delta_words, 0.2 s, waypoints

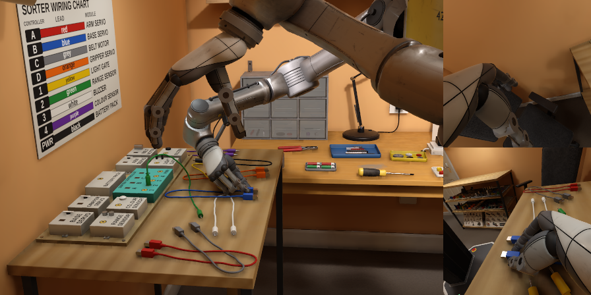R 45 530 1389, 70 71 -13, -19 1 -98, 0, tips 16 38 134, 18 62 135, 7 48 79, -11 43 71. L -43 207 779, 0 100 0, 98 0 21, 104, tips 9 10 133, 25 -112 135, 6 -113 135, -11 -113 131. Base. Camera 545, -1 28 96, 100 4 0

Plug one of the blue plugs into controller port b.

R down 1 tipaway 0 open 1t506543476i508460475m500500497r500500498 L right 0 B500500500
